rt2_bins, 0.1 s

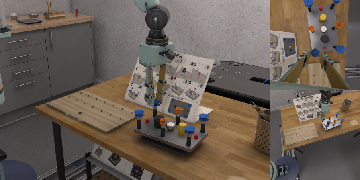R 818 425 135, 0 0 -100, -18 -98 0, 38. Base. Camera 1532 -523 650, -61 70 -37, 75 66 0

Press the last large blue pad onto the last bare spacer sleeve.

0 128 128 127 128 128 128 213 128 128 128
